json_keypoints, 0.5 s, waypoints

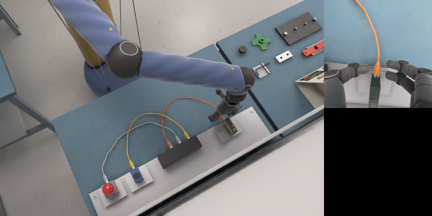R 951 -52 56, 0 1 -100, 29 96 1, 37, tips 0 -30 158, 15 29 160, -15 29 160. Camera 1003 -560 1274, -22 26 -94, 74 67 1
{"arm": {"points": [950.7, -52.7, 175.6, 943.0, -79.2, 55.4, 959.3, -24.7, 55.8], "thumb": [0.0, -30.5, 158.4], "index": [15.2, 28.9, 159.9], "middle": [-15.2, 29.1, 159.8]}}

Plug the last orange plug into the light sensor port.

{"arm": {"points": [901.2, -53.8, 284.3, 923.8, -75.0, 164.5, 940.0, -17.3, 172.6], "thumb": [0.0, -32.3, 158.4], "index": [15.2, 30.8, 159.9], "middle": [-15.2, 31.0, 159.8]}}
